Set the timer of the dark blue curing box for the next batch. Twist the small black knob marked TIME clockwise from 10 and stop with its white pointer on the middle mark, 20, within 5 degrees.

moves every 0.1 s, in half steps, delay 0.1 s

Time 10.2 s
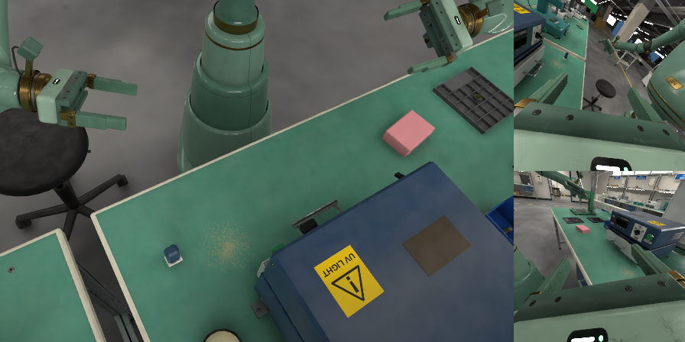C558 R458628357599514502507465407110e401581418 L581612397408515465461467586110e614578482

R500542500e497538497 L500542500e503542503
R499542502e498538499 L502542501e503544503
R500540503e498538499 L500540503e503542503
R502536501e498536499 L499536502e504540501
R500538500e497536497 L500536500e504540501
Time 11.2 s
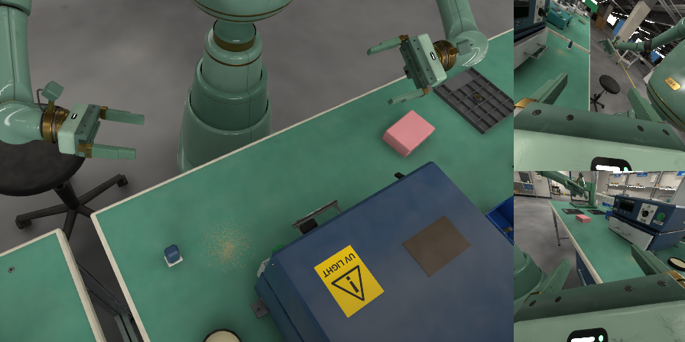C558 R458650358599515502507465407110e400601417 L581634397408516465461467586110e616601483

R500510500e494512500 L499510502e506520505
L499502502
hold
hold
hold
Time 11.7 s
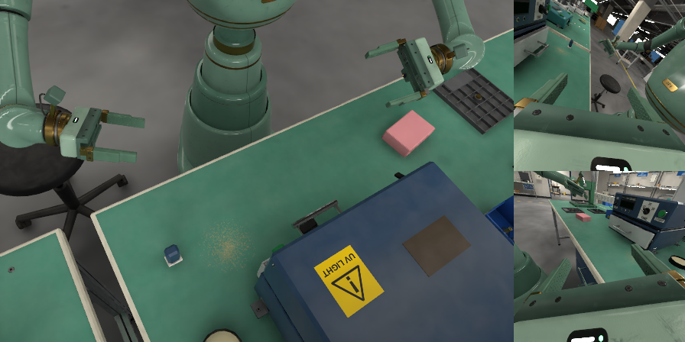C558 R458652358599515502507465407110e398605417 L581636397408516465461468586110e617606484

hold
R513498500497504500500
R527496499493510502500
R545492494489516504500
R561490487485522505491
R571490487481526507500
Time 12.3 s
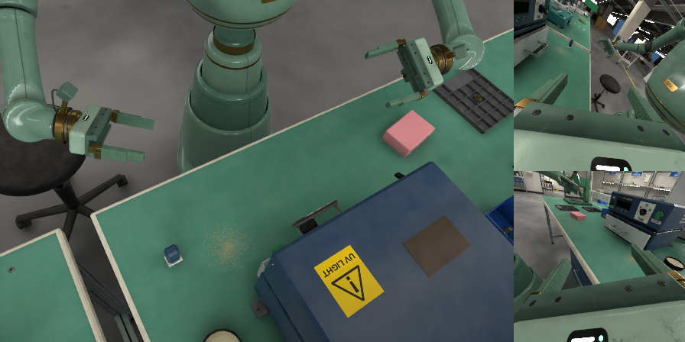C558 R464651357599516494501461408110e399607422 L581636397408516465461468586110e617606484

R576488488479528506489
R575484486479530506500
R572484483479530506489
R572482480479528506500
R573482476479528506489
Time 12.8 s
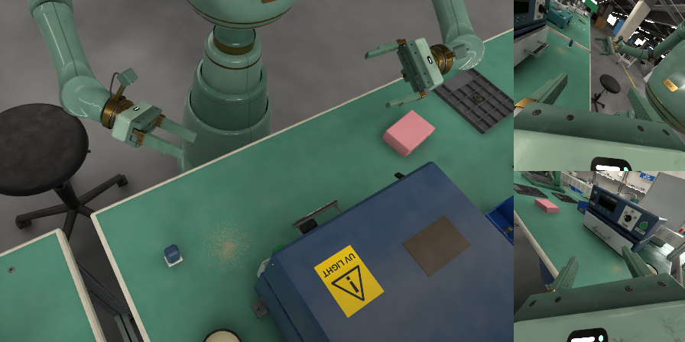C558 R485648352592518466481443420079e406615434 L581636397408516465461468586110e617606484

R574486471479530506500
R573490470478530507489
R567492471481526507500
R566486472482522503500e513504445
R563486469482524503489e497488405
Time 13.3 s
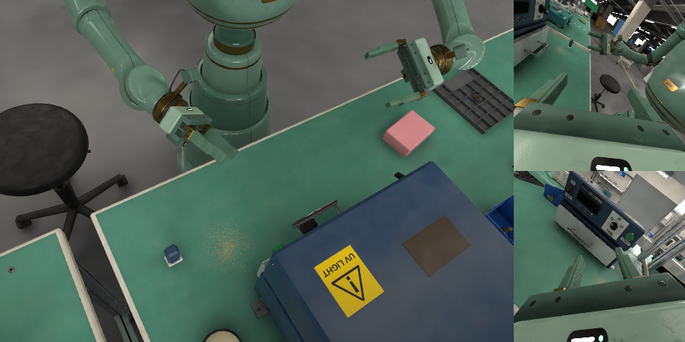C558 R504644345579514440466428439057e417623434 L581636397408516465461468586110e617606484

R557494461482526508500e519498413
R555496455482528508489e560520448
R557496452481528507500
R557496449482524506497
R551498446488518505500
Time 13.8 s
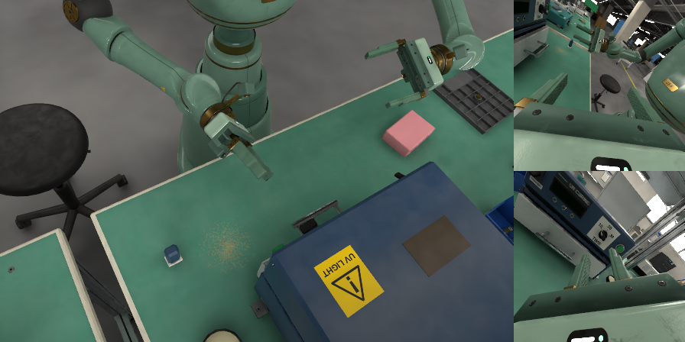C558 R521641333561504421458417464035e429627418 L581636397408516465461468586110e617606484

R539498452493512505500
R524498465
R511500481499502502500
R504502493
R501500498
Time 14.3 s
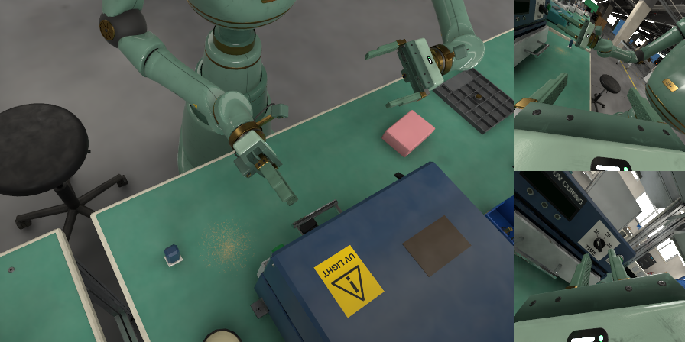C558 R530641322553500415457414474032e444629412 L581636397408516465461468586110e617606484

hold
hold
R506498490500498500500
R512498476
R519498469
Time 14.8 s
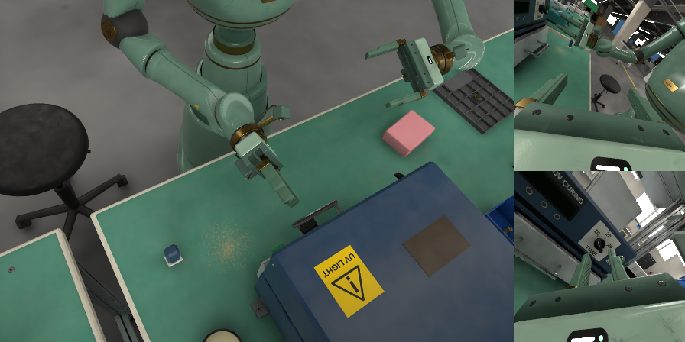C558 R531640321553500415457414474032e445629411 L581636397408516465461468586110e617606484

R523498467501498498500
R523498467
R520500470
R515500479
R509500487500500500494
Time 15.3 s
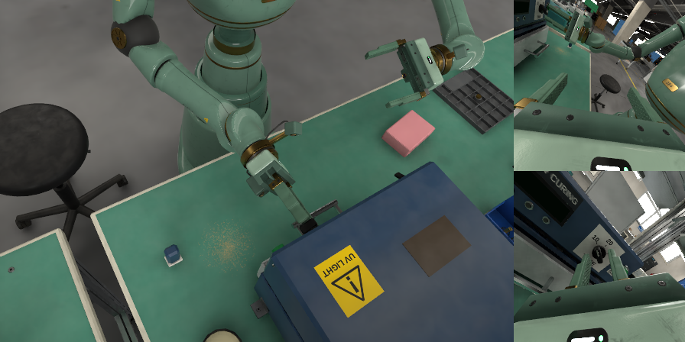C558 R537640312554499416457414473032e452627403 L581636397408516465461468586110e617606484

R504500493
hold
hold
R500498500500500500474
hold
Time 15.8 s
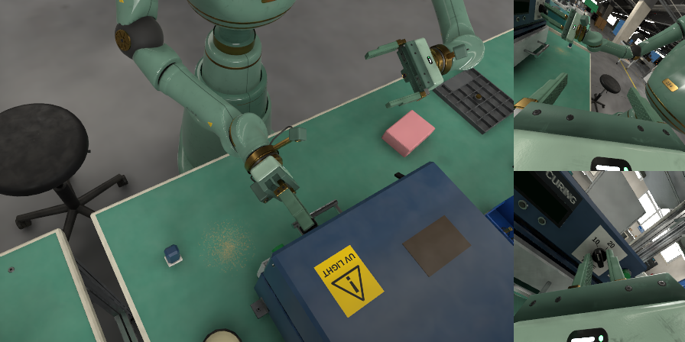C558 R538640310554499416457414473026e454626402 L581636397408516465461468586110e617606484

R501498498
hold
hold
hold
R500498500508500491500
R502498501514500480500
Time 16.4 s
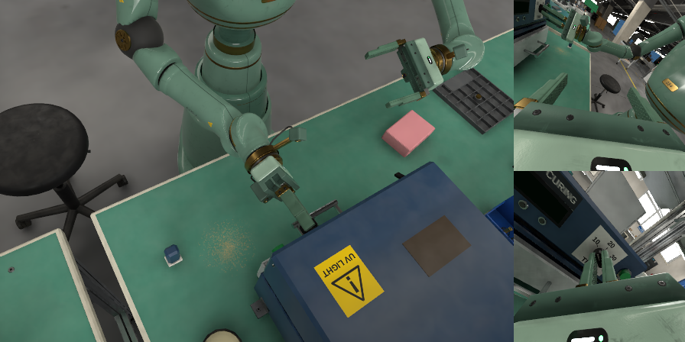C558 R538640310554499416456415472010e454626402 L581636397408516465461468586110e617606484

R502498501522500468500
R500498500529500457500
R500498500532500451500
R500498500534500448500
R502500501534500448500
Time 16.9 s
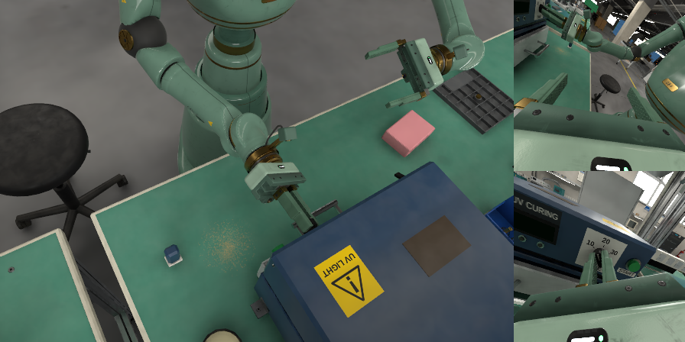C558 R538640310554499416429446455010e455627404 L581636397408516465461467586110e617606484

R502500501532500451500
R502500501530500455500
R502500501527500460500
R500500503519500472500
R502500504511498483500
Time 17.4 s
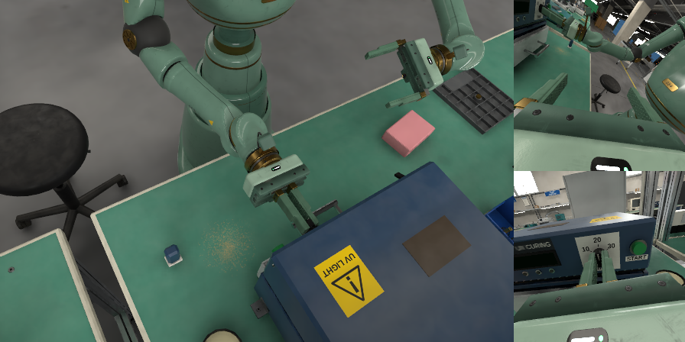C558 R538640310553499415415495447010e457628405 L581636397408516465461467586110e617606484

R502500504506498492500
hold
hold
R503500503499498502522
hold
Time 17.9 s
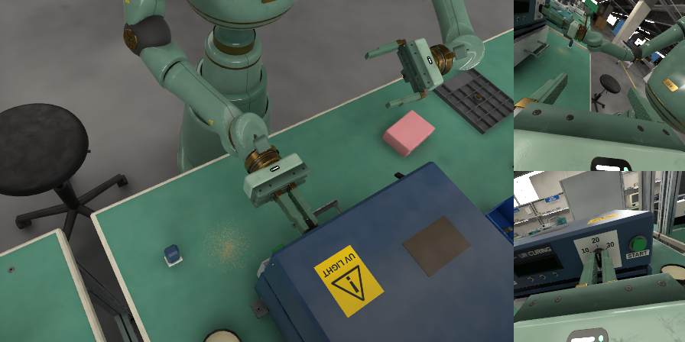C558 R538640310553499415415502447015e457628406 L581636397408516465461467586110e617606484

R499502502502500501500
hold
R498500506
R487498521
R475496542500500500525
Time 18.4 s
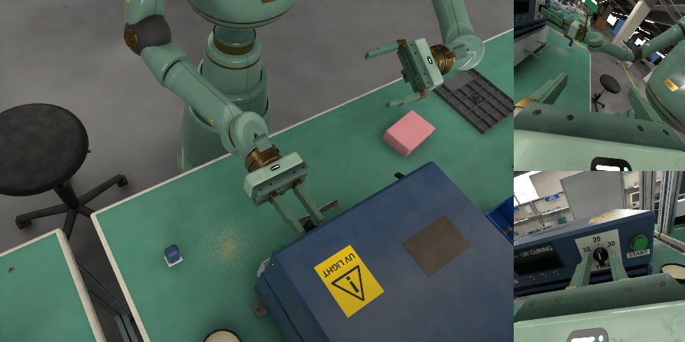C558 R538640311553500415415501447032e457628406 L581636397408516465461467586110e617606484

R459494557
R449492566497500500540
R443490564497500500538
R439488559500500500526
R449486551
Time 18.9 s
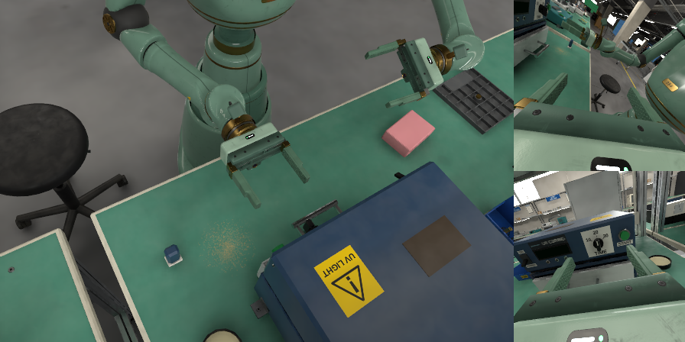C558 R525639327553500415415501447108e444631420 L581636397408515465461468586110e617606484

R462488538
R480492520
hold
R500498500
hold
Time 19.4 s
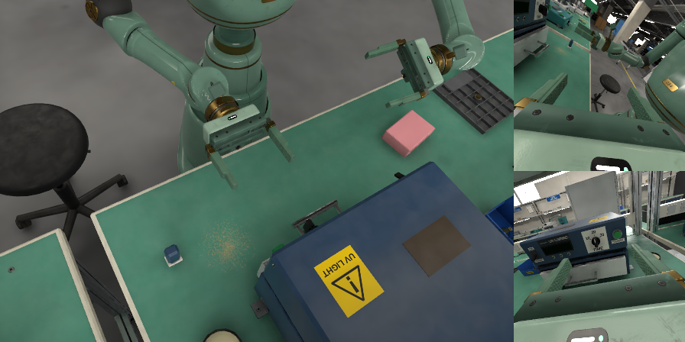C558 R518637334553500415415501447110e434630427 L581636397408516465461468586110e617606484

hold
hold
hold
hold
hold
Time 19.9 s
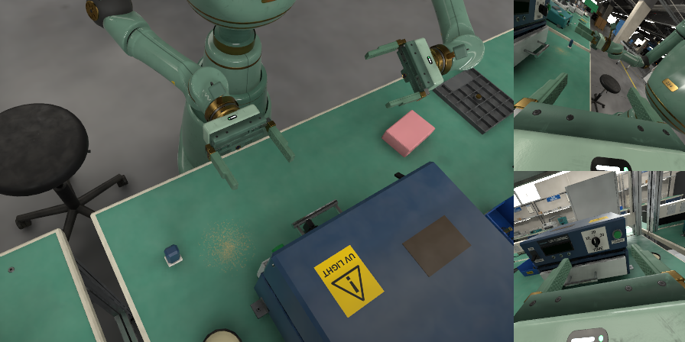C558 R518637334553500415415501447110e434630427 L581636397408516465461468586110e617606484

hold
hold
hold
hold
hold
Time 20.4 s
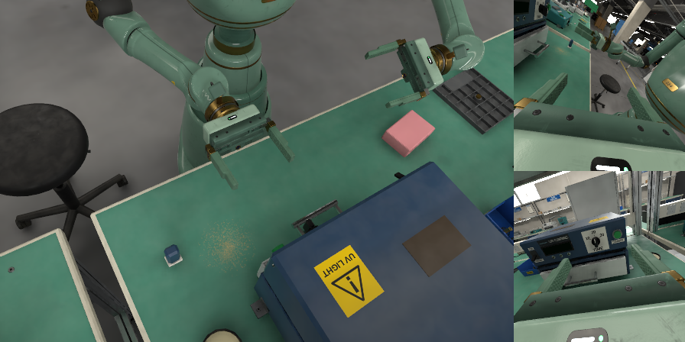C558 R518637334553500415415501447110e434630427 L581636397408516465461468586110e617606484

done
